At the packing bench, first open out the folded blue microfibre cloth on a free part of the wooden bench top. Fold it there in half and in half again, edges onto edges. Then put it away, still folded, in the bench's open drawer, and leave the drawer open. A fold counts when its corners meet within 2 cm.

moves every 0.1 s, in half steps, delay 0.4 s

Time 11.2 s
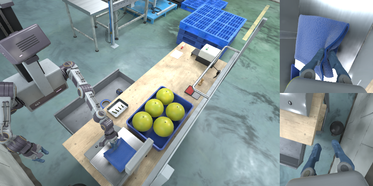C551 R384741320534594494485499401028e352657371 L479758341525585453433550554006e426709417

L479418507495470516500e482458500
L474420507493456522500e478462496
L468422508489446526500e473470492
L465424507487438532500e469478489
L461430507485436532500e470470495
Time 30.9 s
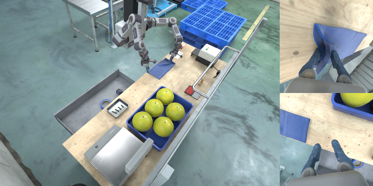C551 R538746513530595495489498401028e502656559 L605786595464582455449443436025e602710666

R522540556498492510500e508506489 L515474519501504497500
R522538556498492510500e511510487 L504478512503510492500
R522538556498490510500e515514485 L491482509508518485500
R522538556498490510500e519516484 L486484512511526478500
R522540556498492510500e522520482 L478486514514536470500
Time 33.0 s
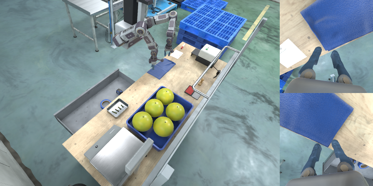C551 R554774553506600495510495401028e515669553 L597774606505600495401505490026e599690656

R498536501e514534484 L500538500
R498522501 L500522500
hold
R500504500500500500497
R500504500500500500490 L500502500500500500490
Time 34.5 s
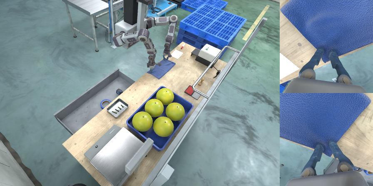C551 R551790554508599493507493401015e522681547 L596790606508599493401507492014e601698653

hold
hold
hold
hold
hold
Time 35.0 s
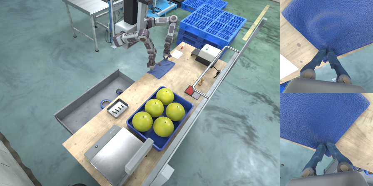C551 R552790554508599494507493401001e522681547 L595790605508599493401507492003e601698652

hold
R500494500500500500530
R500486500
R501482497
R499482494
R499488494
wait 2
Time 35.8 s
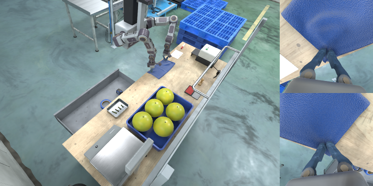C551 R552789555508599493507493401003e521680548 L595790605508599493401507492003e601698652

hold
R497508499
R496518500
R496522500
R497518499
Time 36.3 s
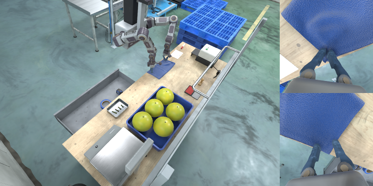C551 R552786554508599494507493401031e520678547 L595790605508599493401507492003e601698652

hold
hold
R498504501498500501490
R498504501498500501490
R498504501500500500490
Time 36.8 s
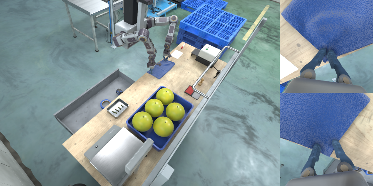C551 R551789554508599494507493401031e521680547 L595790605508599493401507492003e601698652

hold
hold
hold
R499502498498500501490
R499504498498500501490
R500504500498500501497
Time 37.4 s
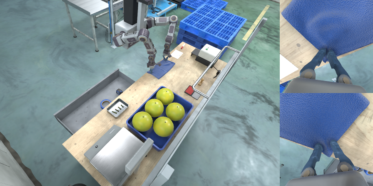C551 R551790554508599494507493400021e522680547 L595790605508599493401507492003e601698652

hold
R500502500500500500496
hold
R501502502500500500493
R504502503500500500494
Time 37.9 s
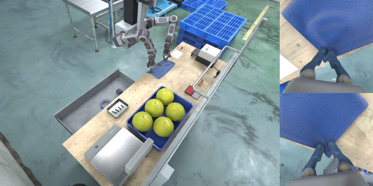C551 R551790554508599493507493401012e522681547 L595790605508599493401507492003e601698652

hold
hold
R501502502
hold
hold
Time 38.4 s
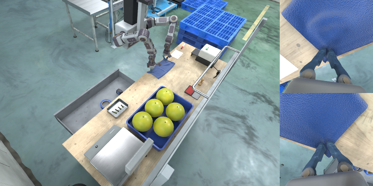C551 R552790554508599494507493401004e522681547 L595790605508599493401507492003e601698652

R510464493499500498500 L510464493499500498500
R520426483496500497500 L520426483498498496500e492466511
R535406471495502496500 L535406471497498495500e489452514
R541414465495502494500 L541414465495498494500
R529442474 L531444473
R515472485 L516474487
hold
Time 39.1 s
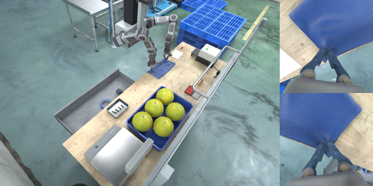C551 R553786554509599493507493401004e519677548 L596786605508599493401508492003e601695653

hold
hold
hold
R504496498 L503496496
R524478481497502495500 L523478479498498496500
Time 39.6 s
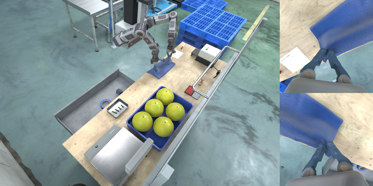C551 R559772548512599491506490401004e515670548 L602772599511599490401510491003e599689654

R549456459494502492500 L549456459494496492500
R566450441492504488500 L569448442490496489500
R576454434492504488500 L576454434490496489500
R580470432491504487500 L580470432489496488500
R582482428489504488500 L582482428487496489500
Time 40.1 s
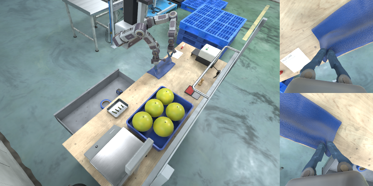C551 R561770547513599490505489401004e514670548 L604770597512599489401511490003e599689653

R583498430488504486500 L583498430486496487500e498520447
R580512432488504486500 L581512431488496486500e498534445
R575528436490504485500 L575528436489496488500
R568540440491504487500 L571542441489496488500
R563554447492502488500 L563556447490496489500
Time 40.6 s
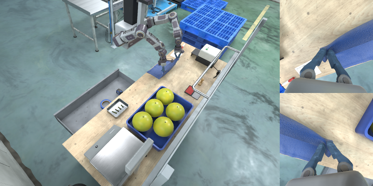C551 R579762531521596482501482402003e517672548 L622762582520596482403518486003e597686644

R553568455493502490500 L553568455491498491500
R542584465494502492500 L542582465494498492500
R532588475494502492500 L533588472494498492500
R519564485 L519564484
R509534495 L508532494
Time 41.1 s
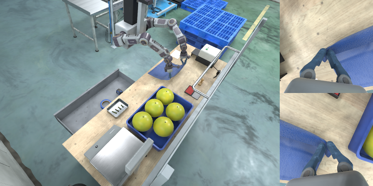C551 R595770517529593476496476403003e525688546 L638770568529593475405524481003e596696630

hold
hold
hold
L500502500
hold
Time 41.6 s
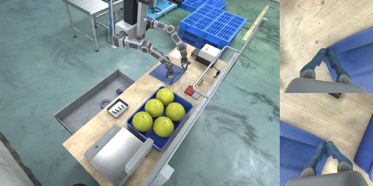C551 R600783513532591473495473404003e529708546 L643783564532591473406527480003e593709622

R500498500500500500510 L500500500500500500511
R499494498 L500496500
R499488498500500500525 L500490500500500500525
R500484500 L500482500
R498472501 L498470501
R496456505 L496454505
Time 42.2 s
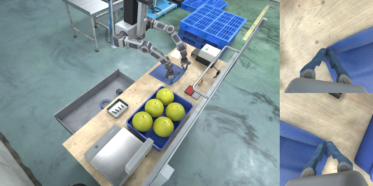C551 R600784513532590472494473404006e529708546 L644784564532591473406527479003e593709622

R490444507 L490446507
R484442513 L484444513
R476456519501498502500 L476456519501502502500
R466476526503492505500 L467476528504506503500
R455492535503484510500 L456492541509516504500e515476551
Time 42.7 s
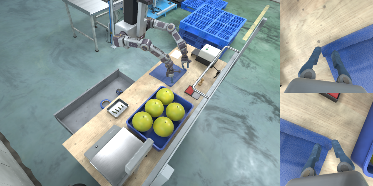C551 R600777513533590472494473404028e529702546 L643777564532590472406527479028e594705623

R439500543505474513500 L444502553513524507500
R422504554506462520500e469440491 L431504567518536509500
R407508564507452526500 L415508580523546510500
R391510572508440532500 L402510593528556515500
R378512581509430536500 L391512608533564517500
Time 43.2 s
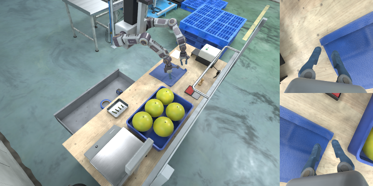C551 R593770519531592475501473404028e525688546 L636770570530592473405527486028e596696632

R363516589511422539500 L380516620537572519500e499474559
R351520595513416543500 L369518630540580520500e496478554
R373516581510430537500 L390516611534568518500e496486536
R422510549508458525500 L436510567522540511500
R469504518504482512500 L475504526510516506500
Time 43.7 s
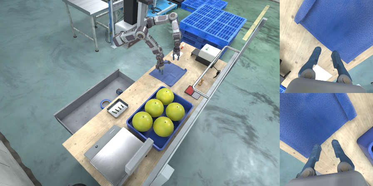C551 R569772534519598491547483413028e518675547 L615772590513598484406517529028e598689646

hold
hold
hold
R548504480481500476496e509510500 L527504448481500476497
R595508458461500450493e519524493 L554508396461500450493
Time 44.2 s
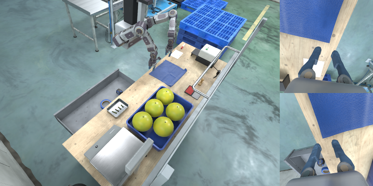C551 R550774547501600500578499437028e514668552 L598774607501600499422501563028e598685654

R623510446449500436500e529542487 L570512365449500436500
R622510444449500436489e537560481 L570510365448500439491
R612512447455500444500e538572474 L566512380454500445500
R602514450463500454497e535580471 L566514392461500455497
R591516449471500465500e529576478 L565516408471500465500
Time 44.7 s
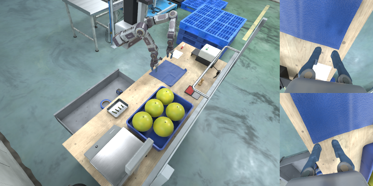C551 R560776542518597486576477439027e516670551 L604776596518597486424523561023e598686651

R582520449480500474500e524572481 L563520422479500477500
R571526450e519570479 L562526437488500486500
R561532453e517568485 L558532447
R553532455e514562493 L555532454
R551528456499500498500e512560498 L552528457
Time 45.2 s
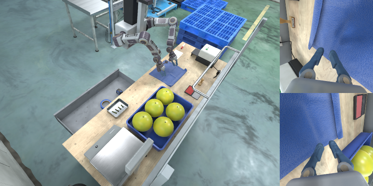C551 R584779530550577460560436452014e524685546 L620779571550577460440564548014e598695637

R557518453e509560500 L557518453
R564508449 L561508448
R568502445 L568500445
R566500445 L567498447
R549500459499500498500 L550498458
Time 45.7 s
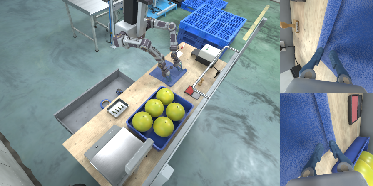C551 R596785521553574458557432454014e527700543 L632786560553574458443568546014e596705628

R531498473 L529498474
R521498476499502494500e492568520 L519498484
R519496488498500496500e489558510 L516498487
R512486498498498501500e497518506 L509486491
R505472506e509466500 L503472496
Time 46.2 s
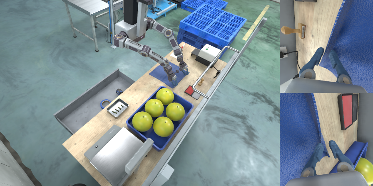C551 R611787508553574458557432453014e529719547 L646787548553574458443568546014e590715617

R497452508 L497450504
R492436511 L493436508
R493446513 L492446506
R496470509
hold
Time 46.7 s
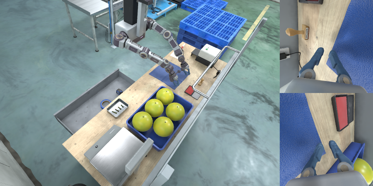C551 R613783506553573457556432454014e529727550 L648783547553573457443568546014e587718614

R498498501
hold
hold
R461504525510500511503 L467502537507500510503
R420504550518500522505 L433504575517500520505e532442562
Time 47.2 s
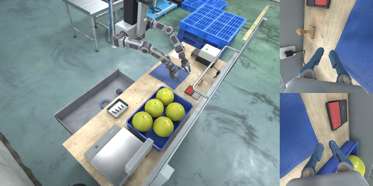C551 R612775508553573457557432454014e530710548 L647775548553573457443568546014e590708617

R393502571524500528500 L411504602524500528500e535434576
R386504577525500532507 L407504607525500532508
R386504575525500532500 L407504607526502534500
R386504575526500534503e466436482 L407504607526500534510
R386504577526500534500 L405504608528500533500
R386504575526500534500 L405504608528500533510
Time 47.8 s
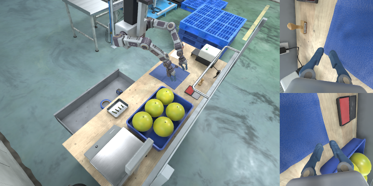C551 R601776515546581463563442449019e527696545 L638776558546581464437559551014e594700626

R386504575526500534500 L405504608528500533500e506480555
R386504575526500534505 L405504608526500534503e506488555
R386502575526500534500 L405502608526500534500e505492554
R393502571525500532500 L413500601525500532500e502490548
R425502547518500522500 L439500570518500522500e501498529
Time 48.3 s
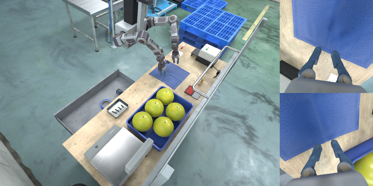C551 R575776532525595481574469440025e519681542 L617776582524595481426531560027e597690640

R463502524509500513500 L470500533
hold
hold
hold
R496524502 L498526501
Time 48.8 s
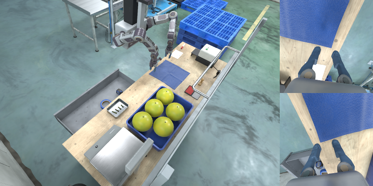C551 R552777548503600499578497437030e513675539 L597777604502600498422503562030e598688652

R496548502 L496550500
R495562503 L494562501501502502500
R496556502 L496556500
R496544502 L497544499
R498532501 L497532499
